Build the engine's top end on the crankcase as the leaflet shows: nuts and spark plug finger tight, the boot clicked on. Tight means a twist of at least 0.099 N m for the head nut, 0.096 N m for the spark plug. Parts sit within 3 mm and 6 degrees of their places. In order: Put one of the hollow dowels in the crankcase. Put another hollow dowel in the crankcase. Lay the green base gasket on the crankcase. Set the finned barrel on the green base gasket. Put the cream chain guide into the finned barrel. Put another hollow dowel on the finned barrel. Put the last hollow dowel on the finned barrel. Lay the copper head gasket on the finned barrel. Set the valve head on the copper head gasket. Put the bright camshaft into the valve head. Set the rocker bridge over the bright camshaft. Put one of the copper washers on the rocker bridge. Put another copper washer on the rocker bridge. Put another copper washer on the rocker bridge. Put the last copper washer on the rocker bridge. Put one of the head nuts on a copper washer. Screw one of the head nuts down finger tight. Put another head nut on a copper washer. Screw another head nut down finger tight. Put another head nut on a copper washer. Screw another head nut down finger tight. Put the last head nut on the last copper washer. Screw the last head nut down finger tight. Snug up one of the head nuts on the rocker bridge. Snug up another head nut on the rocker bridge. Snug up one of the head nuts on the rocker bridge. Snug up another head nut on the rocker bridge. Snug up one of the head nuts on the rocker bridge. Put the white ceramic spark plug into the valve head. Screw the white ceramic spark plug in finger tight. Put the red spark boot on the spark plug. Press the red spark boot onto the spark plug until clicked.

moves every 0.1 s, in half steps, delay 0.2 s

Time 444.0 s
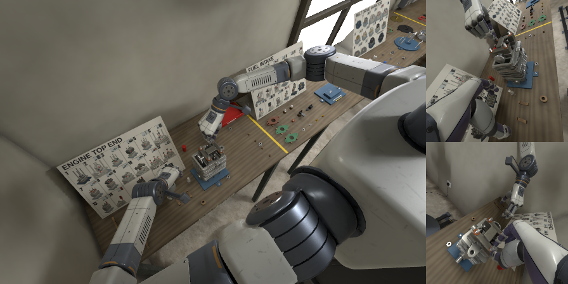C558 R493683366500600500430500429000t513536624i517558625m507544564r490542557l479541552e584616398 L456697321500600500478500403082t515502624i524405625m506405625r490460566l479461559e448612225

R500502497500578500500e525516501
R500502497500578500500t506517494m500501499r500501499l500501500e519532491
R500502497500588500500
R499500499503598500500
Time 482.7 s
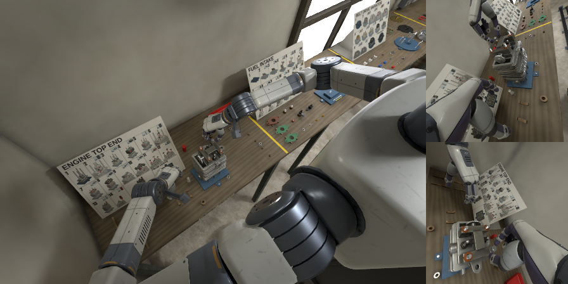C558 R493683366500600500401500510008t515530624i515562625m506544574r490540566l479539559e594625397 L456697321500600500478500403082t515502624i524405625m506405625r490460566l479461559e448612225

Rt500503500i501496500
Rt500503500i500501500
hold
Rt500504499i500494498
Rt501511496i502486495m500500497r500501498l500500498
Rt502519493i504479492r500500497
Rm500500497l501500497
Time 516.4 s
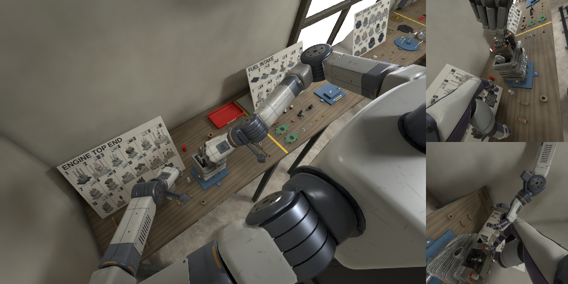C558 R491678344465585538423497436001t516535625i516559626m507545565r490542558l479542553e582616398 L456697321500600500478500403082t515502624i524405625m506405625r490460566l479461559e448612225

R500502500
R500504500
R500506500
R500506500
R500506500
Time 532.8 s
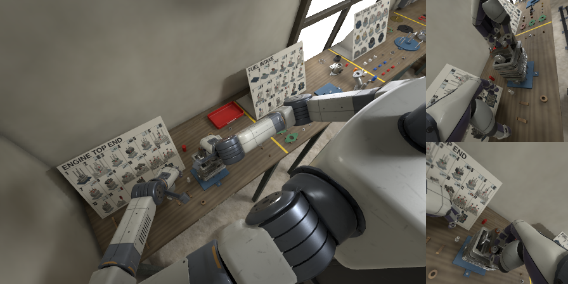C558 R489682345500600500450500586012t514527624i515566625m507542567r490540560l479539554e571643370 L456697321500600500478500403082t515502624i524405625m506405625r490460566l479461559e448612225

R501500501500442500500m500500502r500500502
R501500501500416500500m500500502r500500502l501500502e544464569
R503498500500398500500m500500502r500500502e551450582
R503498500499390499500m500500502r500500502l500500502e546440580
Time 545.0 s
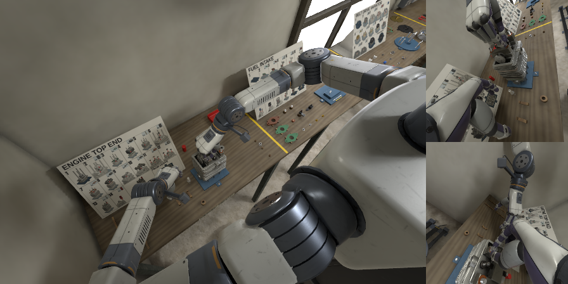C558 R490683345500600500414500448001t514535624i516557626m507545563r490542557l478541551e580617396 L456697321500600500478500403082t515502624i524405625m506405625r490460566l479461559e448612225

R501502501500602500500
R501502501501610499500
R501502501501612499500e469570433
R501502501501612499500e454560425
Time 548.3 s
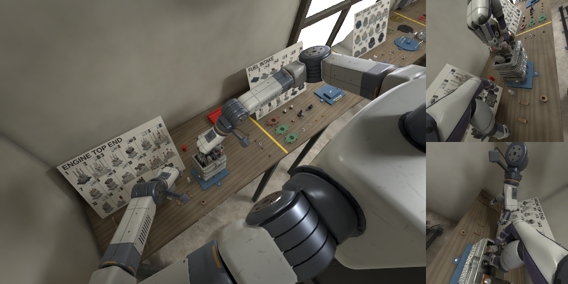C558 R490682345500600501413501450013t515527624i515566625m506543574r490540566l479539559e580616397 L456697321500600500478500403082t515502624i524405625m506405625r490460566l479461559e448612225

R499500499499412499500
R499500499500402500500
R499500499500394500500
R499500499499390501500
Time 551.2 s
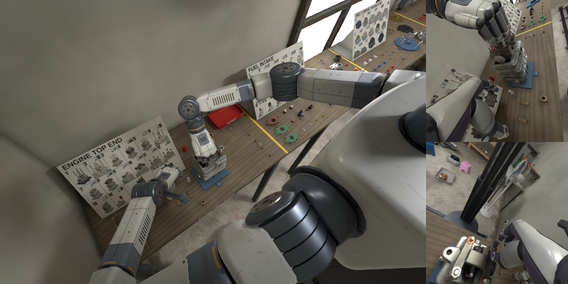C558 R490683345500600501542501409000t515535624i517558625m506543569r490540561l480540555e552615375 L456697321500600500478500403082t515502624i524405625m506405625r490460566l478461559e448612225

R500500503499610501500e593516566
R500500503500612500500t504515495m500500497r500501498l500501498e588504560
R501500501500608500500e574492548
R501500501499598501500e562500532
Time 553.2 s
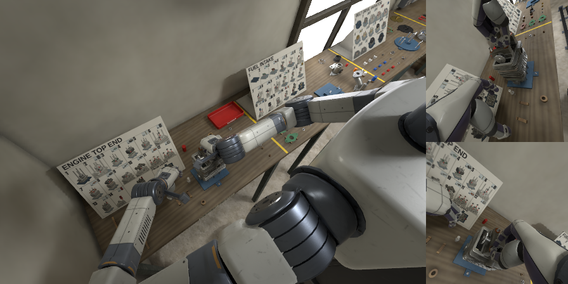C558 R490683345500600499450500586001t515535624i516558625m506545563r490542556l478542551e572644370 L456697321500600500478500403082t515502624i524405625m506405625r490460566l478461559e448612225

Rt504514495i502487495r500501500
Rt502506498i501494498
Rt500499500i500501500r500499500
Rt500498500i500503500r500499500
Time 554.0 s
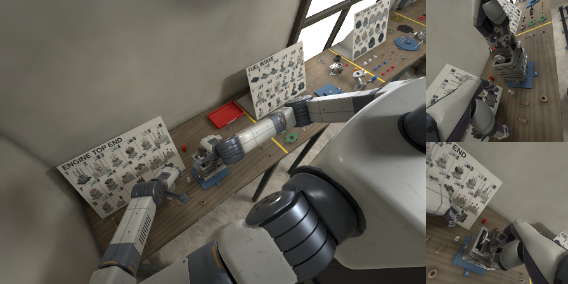C558 R490683345500600500450500587006t515532624i516561625m506545563r490542556l478542551e571644370 L456697321500600500478500403082t515502624i524405625m506405625r490460566l478461559e448612225

Rm500500503r500499503l500498505
R501500499500486500500m500499504r500500502l500499504
R501500499500464500500i499500500r500500502
R500500500500436500500m500499504r500500502
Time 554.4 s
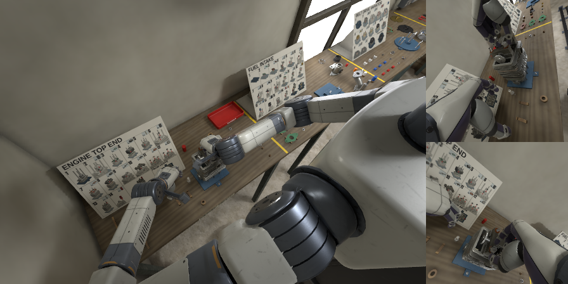C558 R490683345500600500450500586012t515528624i515566625m506544569r490540562l478540556e571644370 L456697321500600500478500403082t515502624i524405625m506405625r490460566l478461559e448612225

R501498501500410500500r500500502l500500501e546462575
R501498501500396500500m500501502r500500502e551450582
R501498501500388500500e548438582
R500500500497388500500l501500501e535434572
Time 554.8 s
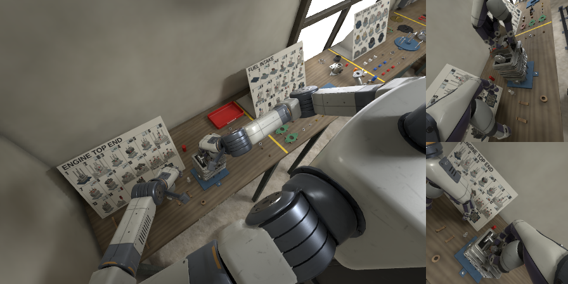C558 R490683345500600500423500563012t515527624i515566625m506542573r490541564l478539559e577641378 L456697321500600500478500403082t515502624i524405625m506405625r490460566l478461559e448612225

R500500500497390500500e520424564
R499500501497396500500e502420551
R499498501499406501500
R497498503499412501500
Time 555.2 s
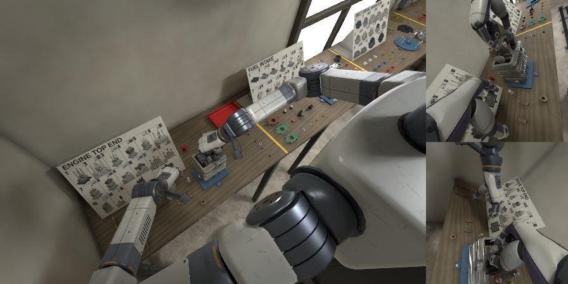C558 R490683345501600501401501487012t515527624i515566625m507543574r490541566l479539560e583629392 L456697321500600500478500403082t515502624i524405625m506405625r490460566l478461559e448612225

R499498501499416501500
R499496501497418500500
R499498499497414500500
R497498500497406500500
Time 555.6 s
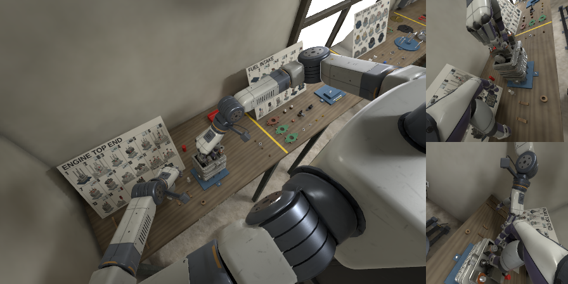C558 R490683345500600502420501440012t515527624i515566625m507543574r490541566l479539560e579616396 L456697321499600500478500403082t515502624i524405625m506405625r490460566l478461559e448612225

R499500499497398500500
R499500499500392500500
R499500499500390500500
R499502499500390500500
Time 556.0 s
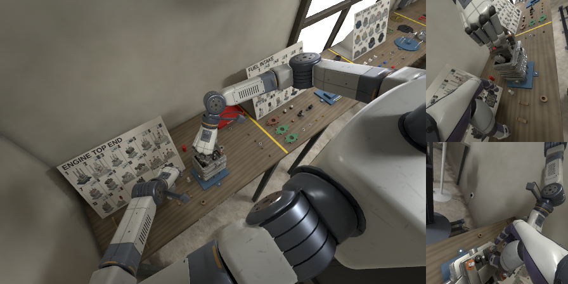C558 R490683345500600500476500403012t515527624i515566625m507543574r490541566l479539560e571618391 L456697321499600500478500403082t515502624i524405625m506405625r490460566l478461559e448612225

R500504500501396499500e410478423
R500504500501414499500e428476433
R499504501501440499500
R500502503501468499500
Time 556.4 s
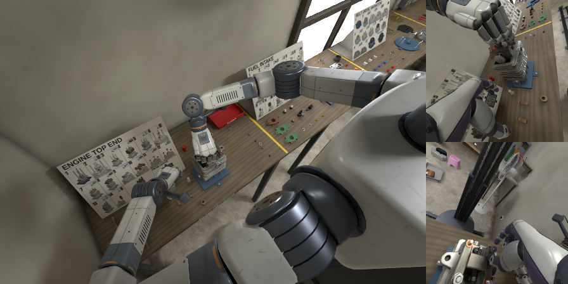C558 R490682345500600499543500410012t516527624i515566625m507543574r490540566l479539560e554616378 L456697321499600500478500403082t515502624i524405625m506405625r490460566l478461559e448612225

R500500503
hold
hold
Rt500502500i500497500
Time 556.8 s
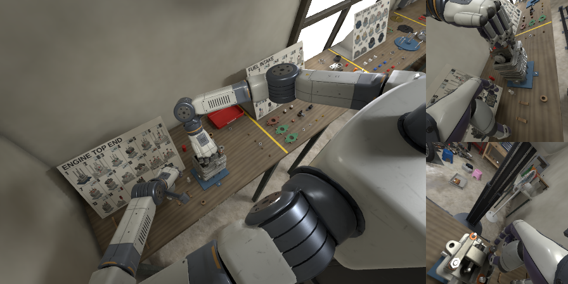C558 R490683345500600500560499420013t515527624i515566625m506543574r490541566l479539560e548614372 L456697321500600500478500403082t515502624i524405625m506405625r490460566l478461559e448612225

Rt500504500i501496500
Ri501496500
Rt500504500i501496500
Rt500503500i500496500
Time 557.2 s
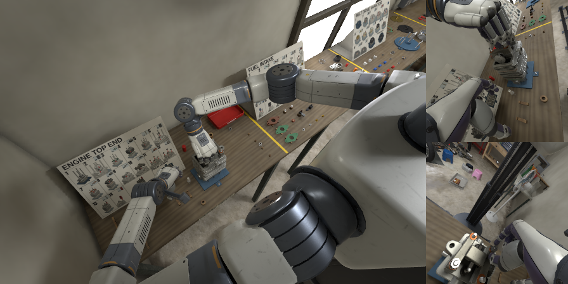C558 R490683345500600500560500420009t515530624i515563625m506543574r490541566l479539560e548614371 L456697321500600500478500403082t515502624i524405625m506405625r490460566l478461559e448612225

Rt500503500i500496500
Rt500503500i500499500
Rt500503500i500501500
Rt500501499i501497499
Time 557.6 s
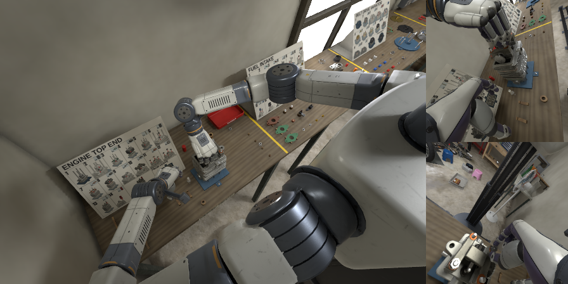C558 R490683345500600500560500420004t515533624i516560626m506543574r490541566l479539560e548614371 L456697321500600500478500403082t515502624i524405625m506405625r490460566l478461559e448612225

Rt500507498i501490497m500500498r500500498l500500498
Rt501513495i503483494m500500497r500500497
Rt501515495i503482494m500500497l500500497
Rm500500497r500500497
R500498500500516500500i502484494m500500497r500500497l501500498
R500498500500536500500m500500497r500500497l501501498
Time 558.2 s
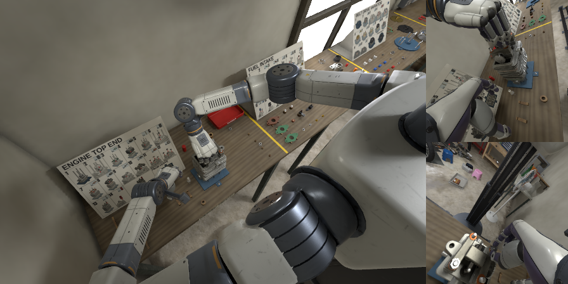C558 R490683345500600500560500420001t515535624i517558625m506544571r490540563l479539557e548614371 L456697321500600500478500403082t515502624i524405625m506405625r490460566l478461559e448612225

R501500501501566501500m500500497r500500497l500500498
R500500503501590501500t502515495m500500497l500500498e573516571
R500500503499606501500m500500497r500501497l500500498e587516577
R499500501499610501500e592512570
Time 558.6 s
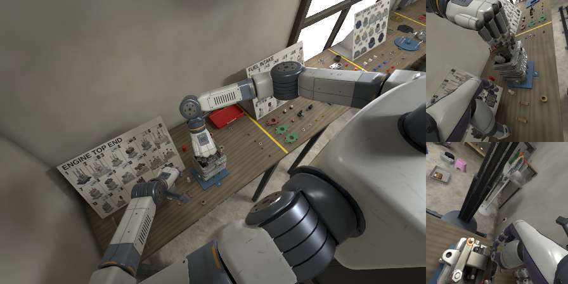C558 R490683345500600501535501406001t515535624i516557625m507544567r490540559l479540555e553616376 L456697321500600500478500403082t515502624i524405625m506405625r490460566l478461559e448612225

R499500501499610501500t503515495m500501497l500501498e589506561
R499500501499610501500e579496554
R499500501499600501500r499501499
R500500500499590501500e549490531
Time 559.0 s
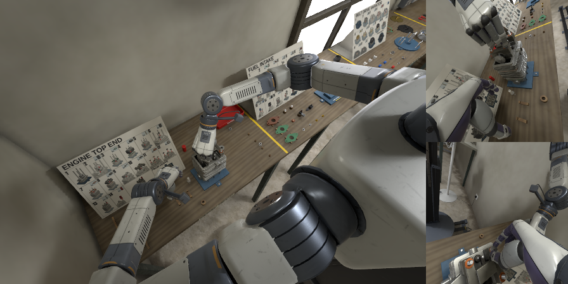C558 R490683345501600501465501406001t515535624i516557625m507544564r490541557l479540552e569618389 L456697321500600500478500403082t515502624i524405625m506405625r490460566l478461559e448612225

R500502500501584501500r499501499l500501499e538500519
R501502501501582501500e531516509
R503502500500582500500e527534496
R501502501500586500500
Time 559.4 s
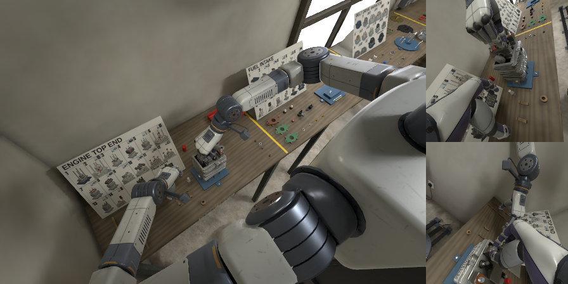C558 R489683345500600501419501442001t515535624i516557625m507545563r490542556l478541551e578616396 L456697321500600500478500403082t515502624i524405625m506405625r490460566l478461559e448612225

R500502500500596500500
R500500500500606500500
R500500500500612500500
R500500500500612500500e463566430
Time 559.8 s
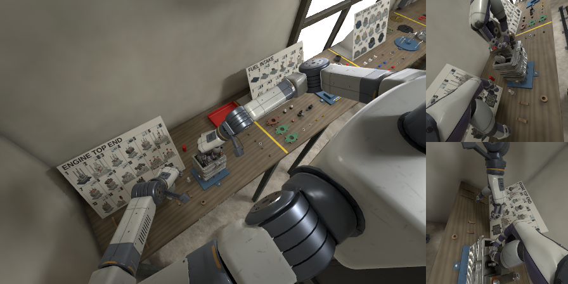C558 R489683345500600500400500496001t515535624i516557625m507545563r490542556l478542551e583625393 L456697321500600500478500403082t515502624i524405625m506405625r490460566l478461559e448612225

R500500500503612500500e449554424
R500500500501604499500e444544421
R500500497501586499500e448530431
R500500497501560499500e457510455
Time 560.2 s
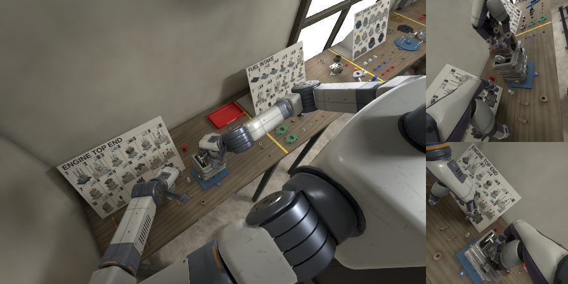C558 R489683345499600499423500563001t515535624i516557625m507545563r490542556l478542551e578638381 L456697321500600500478500403082t515502624i524405625m506405625r490460566l478461559e448612225

R500500497503532497500t504515494r500501500
hold
R501500499500502497500
hold
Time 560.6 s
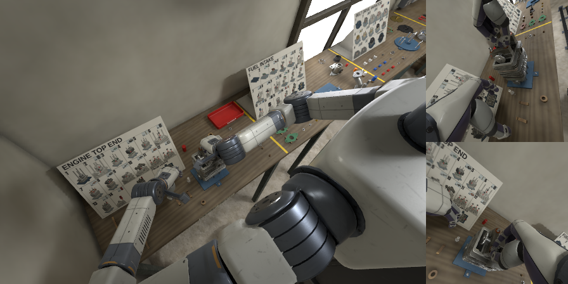C558 R489683345499600500449499586001t514535624i516557625m507545563r490543556l478542551e571642372 L456697321500600500478500403082t515502624i524405625m506405625r490460566l478461559e448612225

Rt503513496i502487495
Rt501505498i501495498
Rt500499500i500501500
Rt500497500i500502500
Rt500495500i500504500
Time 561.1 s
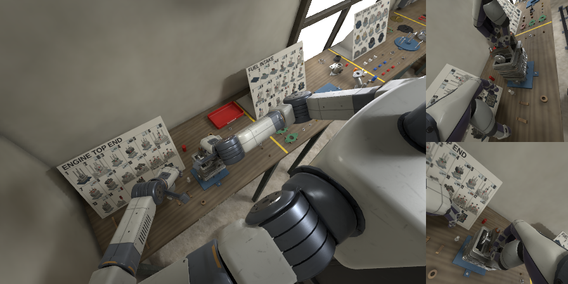C558 R490683345500600500450500586002t515535623i516558625m507545563r490543556l478542551e570642372 L456697321500600500478500403082t515502624i524405625m506405625r490460566l478461559e448612225

Rt500493501i499507500m500499504r500498503l500499503
Rt500496501i499507500r500497504
Ri499504500m500498505r500498507l501498506
R499500501500498500500m500500506
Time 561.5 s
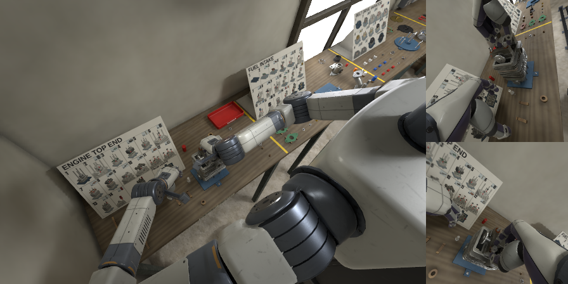C558 R490683345500600500450500586011t515529624i515564625m507544565r490542558l478541552e570642372 L456697321500600500478500403082t515502624i524405625m506405625r490460566l478461559e448612225

R499500501500484500500r500500504l500500503
R500498503500464500500m500501504l500500502
R501498501500434500500t500499500r500500502l500500502e535472557
R501498501500410500500m499500502r500500502e546458575
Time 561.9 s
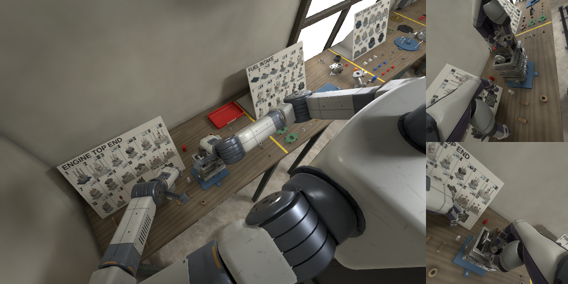C558 R489683345500600500445500583012t515528624i515567625m507543571r490540564l478540557e571641372 L456697321500600500478500403082t515502624i524405625m506405625r490460566l478461559e448612225

R501498501500394500500e552446580
R503498500499388501500e548440576
R503498500499388501500m500500501e537430567
R501500499497390500500
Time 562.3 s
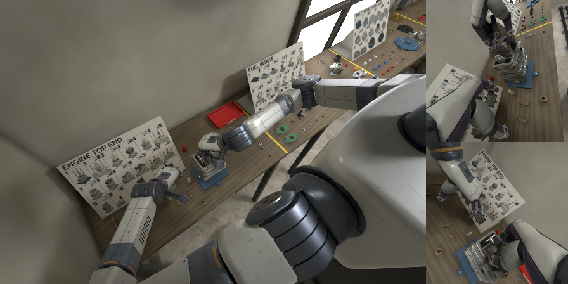C558 R490683345501600501408500539013t515527624i515567625m506543573r490540566l478540559e578635384 L456697321500600500478500403082t515502624i524405625m506405625r490460566l478461559e448612225

R500500500497398500500
R499500501497408500500
R499498501499416501500
R497498503499420501500
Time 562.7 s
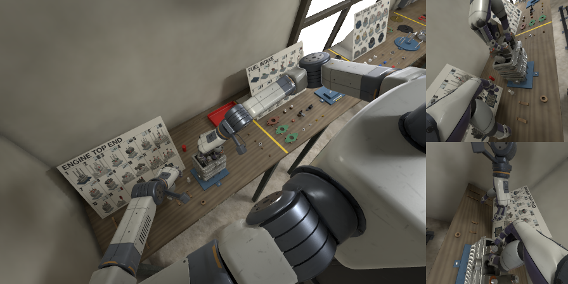C558 R490683345501600501403501478013t515527624i515567625m506543574r490540566l478540559e582621395 L456697321499600500478500403082t515502624i524405625m506405625r490460566l478461559e448612225

R497498500499420501500
R497498500499416499500e471526475
R497500497499406499500e461544460
R500500497499396499500
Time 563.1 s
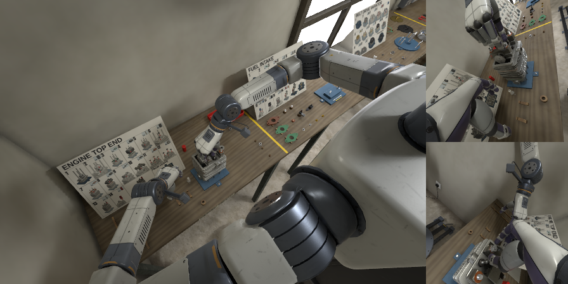C558 R490683345500600501432501426013t515527624i515567625m506543574r490540566l478540559e577612397 L456697321499600500478500403082t515502624i524405625m506405625r490460566l478461559e448612225

R499500499499390501500
R499500499500388500500
R499502499500388500500
R500502500501396499500i500499500e413476426
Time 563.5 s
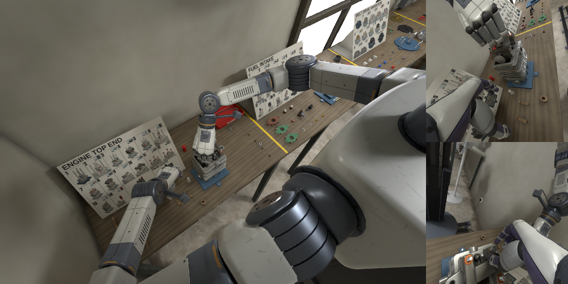C558 R490682345500600500484500401013t515527624i515567625m506543574r490540566l478540559e567618388 L456697321499600500478500403082t515502624i524405625m506405625r490460566l478461559e448612225

R500502503501414499500t499500500e429476435
R501504504501440499500e452482452
R501504504501468499500
hold
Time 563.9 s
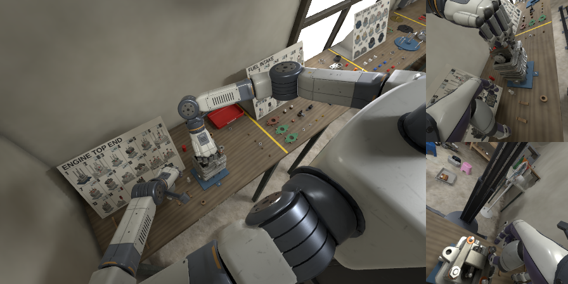C558 R490682345500600499549499413013t515527624i515567626m506543574r490540566l478540559e551615375 L456697321499600500478500403082t515502624i524405625m506405625r490460566l478461559e448612225

hold
hold
Rt500503500i500496500
Rt500505500i500495500
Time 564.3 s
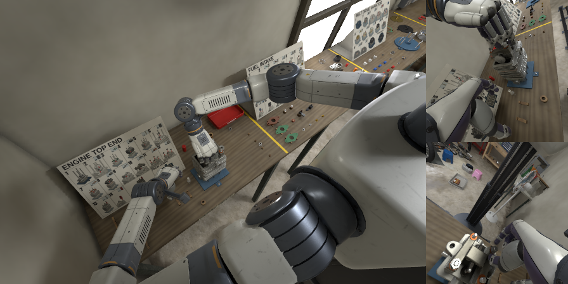C558 R490683345500600500560499420013t515527624i515566625m506543574r490540566l478540559e548614372 L456697321499600500478500403082t515502624i524405625m506405625r490460566l478461559e448612225

Ri500495500
Rt500504500i501494500
Rt500504500i501494500
Rt500504500i501494500
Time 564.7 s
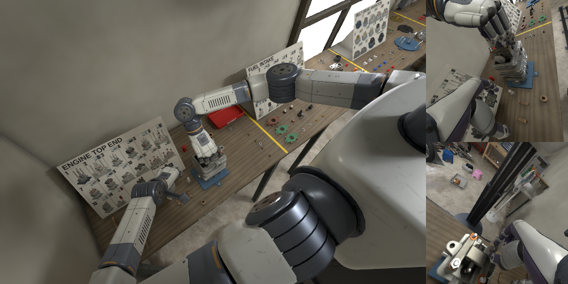C558 R490683345500600500560500420006t515531624i515561626m506543574r490540566l478540559e548614372 L456697321500600500478500403082t515502624i524405625m506405625r490460566l478461559e448612225

Rt500504500i500500499
Rt500504499i501493498
Rt501511496i502487495m500500497r500500497l501500498
R500500500t501516494i503480493
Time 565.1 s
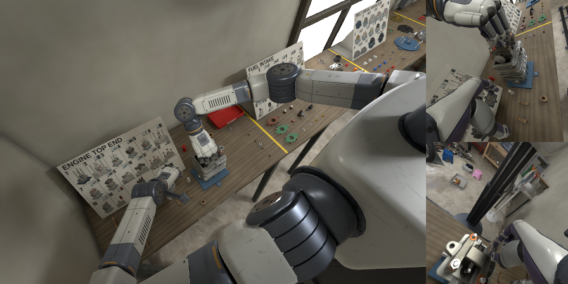C558 R490683345500600500560500420003t515534625i516559626m506543574r490540566l478540559e548614372 L456697321500600500478500403082t515502624i524405625m506405625r490460566l478461559e448612225

Rm500500497r500500497l501500497
R500500500501516501500m500500497r500500497
R499500501501538501500t501516494m500500497l500500498
R499500501500568500500m500500497r500500497l500500498
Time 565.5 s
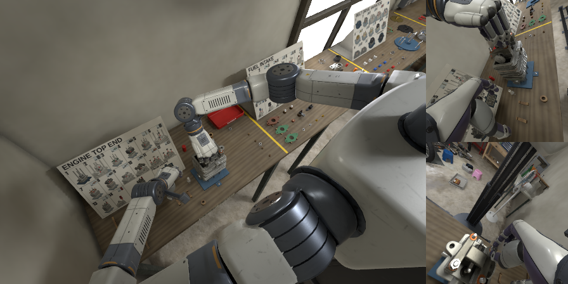C558 R490683345500600500560500420001t515535624i516557626m506544571r490540563l479540557e548614372 L456697321500600500478500403082t515502624i524405625m506405625r490460566l478461559e448612225

R499500501499590501500e572518567
R499500501499606501500t502516495m500500497r500501497l500501498e587516574
R499500501499612501500e593512571
R499500501500610500500m500500497r500501497l500501498e588508563
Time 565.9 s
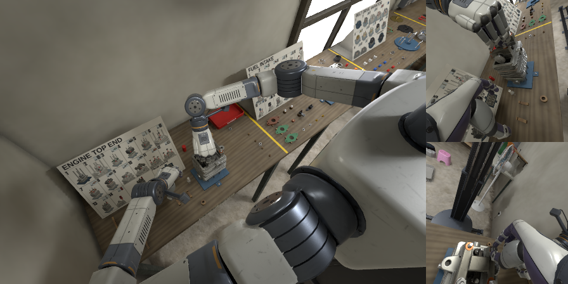C558 R490683345500600501519501402001t514535624i516557626m506544568r490540560l479540554e556616380 L456697321500600500478500403082t515502624i524405625m506405625r490460566l478461559e448612225

R499500501500606500500e578496553
R499500501500600503500t503516494m500501497r500501498l500501498
R500500503500592503500e552490531
R500502503499586501500e541500519
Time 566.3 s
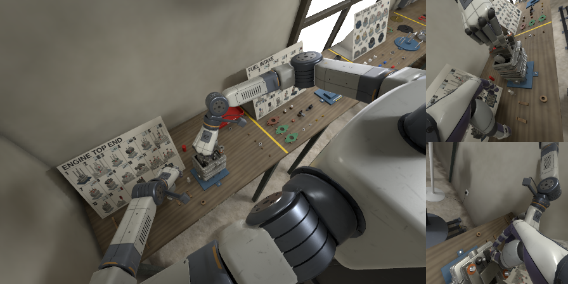C558 R490683345501600501450501413001t514535624i516557626m506544565r490541557l479541552e572618392 L456697321500600500478500403082t515502624i524405625m506405625r490460566l478461559e448613225

R500502503499582501500r499502499e530516508
R501502501500582500500e527534496
R501500501500586500500
R499500501500596500500
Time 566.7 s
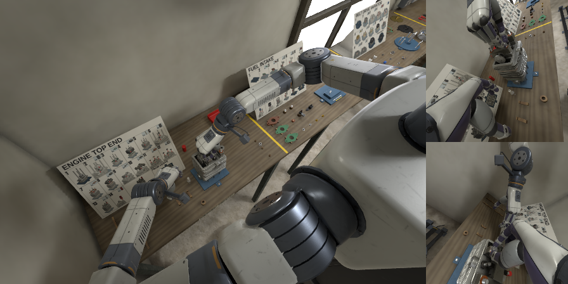C558 R490683345500600500415500447001t514535624i516557626m506545563r490542556l478542551e580617396 L456697321500600500478500403082t515502624i524405625m506405625r490460566l478461559e448612225

R499502501501606501500
R500500500503610500500e480574439
R500500500503612500500e463566430
R500502500501614499500e449556421
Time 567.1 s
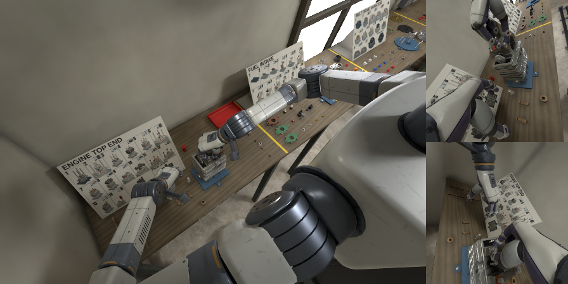C558 R489683345500600500401500514001t514535624i516557626m506545563r489543556l478542551e583629391 L456697321500600500478500403082t515502624i524405625m506405625r490460566l478461559e448612225

R501500499500604500500e447548421
R501500499501586499500e451530431
R501500499501560499500e459510457
R500500497501532499500
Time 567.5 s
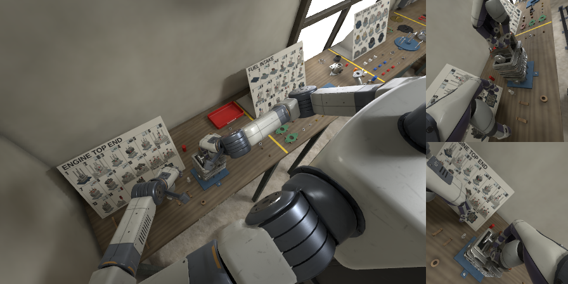C558 R489683345499600499428500570001t514535624i516557626m506545563r489543556l478542551e576640377 L456697321500600500478500403082t515502624i524405625m506405625r490460566l478461559e448612225

Rt504517494i503483493
hold
hold
Rt504514495i503485494
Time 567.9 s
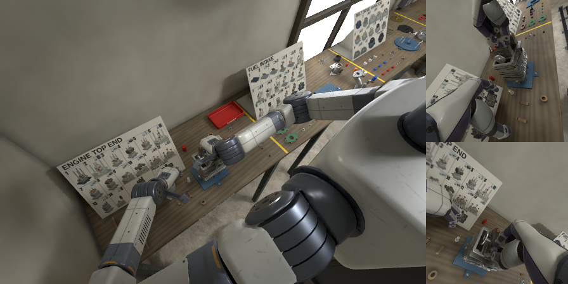C558 R489683345499600500450499586001t514535624i516557626m506545563r489543556l478542551e570642372 L456697321500600500478500403082t515502624i524405625m506405625r490460566l478461559e448612225

Rt501506498i501494498
Rt500499500i500501500
Rt500497500i499502500
Rt500495500i499504500
Rt500492500i499509499m500498503r500498504l500499503
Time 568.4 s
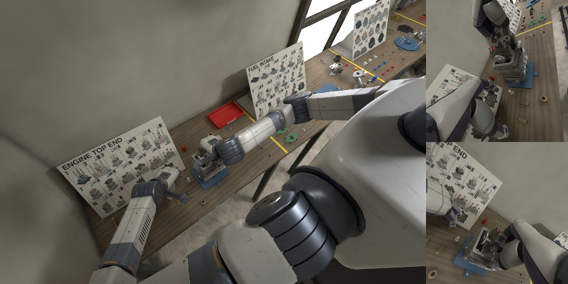C558 R489683345499600500449499586003t514534624i516559626m506545563r489543556l478542551e570642372 L456697321500600500478500403082t515502624i524405625m506405625r490460566l478461559e448612225

Rt500495500m500497505r500499503
Rt501498500i500505499m500499507r500498507l501498506
Ri500501500r500500504l500499503
R501500501500484500500i500499500m500500504r500500504l500500503
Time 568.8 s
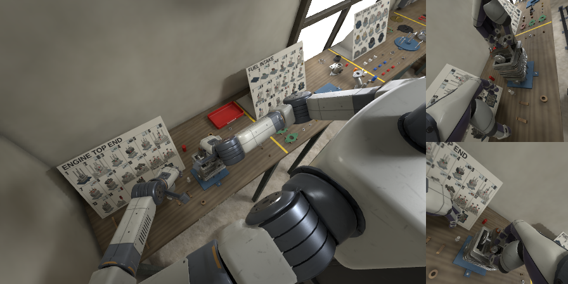C558 R489683345499600500449500586013t514527624i515567625m506542567r490542559l478541554e570642371 L456697321500600500478500403082t515502624i524405625m506405625r490460566l478461559e448612225

R501498501500464500500m500500502r500500502l500500502
R500498503500434500500m500500502r500500502
R501498501499410499500m500500502e545458573
R501500501499394499500r500500501l501500501e549444580
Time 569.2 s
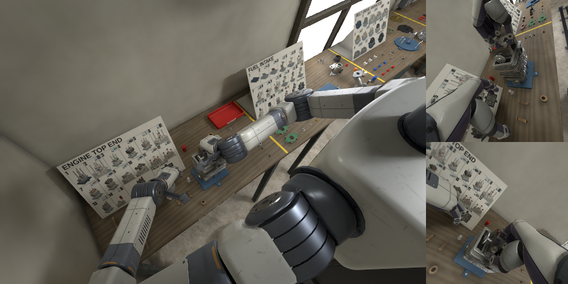C558 R489683345500600500437500578013t515527624i515567625m506542571r490541564l478540558e572641374 L456697321500600500478500403082t515502624i524405625m506405625r490460566l478461559e448612225

R501500501500390500500m500501502r500499501e545436576
R501500501499388501500e534430567
R501500499499388501500r500499501l500499501e517422558
R500498500497398500500
